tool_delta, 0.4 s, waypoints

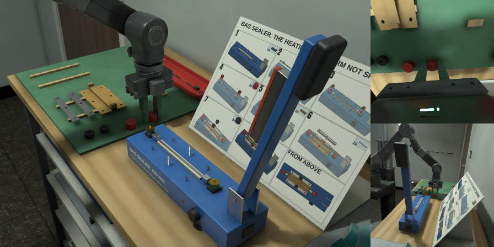R -84 546 861, 0 100 0, 80 0 60, 26. Base. Camera 571, 0 55 83, 100 -1 0

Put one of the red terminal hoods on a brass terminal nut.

R495499428500500500474
